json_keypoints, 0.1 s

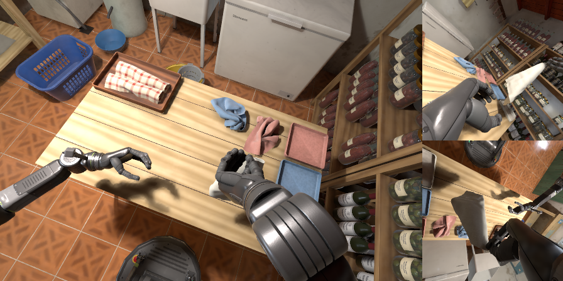R 541 -119 456, 89 -2 -46, -38 52 -76, 0, tips 10 46 123, 21 47 124, 4 55 126, -12 50 121, -27 49 109. L 477 163 183, -28 -96 -3, -96 28 -1, 34, tips 15 -22 124, 21 -71 125, 4 -72 126, -13 -72 122, -27 -74 109. Base. Camera 385 -48 858, 39 5 -92, 34 -93 9
{"right": {"points": [434.2, -117.5, 510.7, 544.7, -124.6, 463.6, 537.1, -114.2, 448.3], "thumb": [9.6, 46.0, 122.5], "index": [20.8, 46.5, 124.3], "middle": [4.4, 55.4, 125.6], "ring": [-12.0, 49.8, 121.4], "little": [-26.9, 49.3, 109.2]}, "left": {"points": [511.0, 278.3, 187.1, 451.5, 170.7, 182.8, 503.4, 155.6, 183.3], "thumb": [14.9, -22.4, 124.3], "index": [21.0, -71.2, 125.4], "middle": [3.8, -71.7, 125.6], "ring": [-12.7, -71.9, 121.6], "little": [-27.4, -74.3, 109.4]}, "base": [0.0, 0.0, 0.000]}

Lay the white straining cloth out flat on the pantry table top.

{"right": {"points": [435.0, -128.1, 509.6, 547.1, -124.3, 465.6, 538.4, -116.6, 448.9], "thumb": [15.8, 53.2, 120.3], "index": [20.2, 42.0, 122.3], "middle": [4.6, 51.6, 123.9], "little": [-27.0, 49.3, 109.2]}, "left": {"points": [512.0, 265.4, 176.7, 453.5, 157.6, 185.4, 505.5, 142.9, 185.7], "thumb": [15.1, -22.7, 125.0], "index": [21.0, -71.7, 125.7], "middle": [3.8, -71.1, 125.8], "ring": [-12.7, -71.8, 121.6], "little": [-27.5, -74.1, 109.4]}}
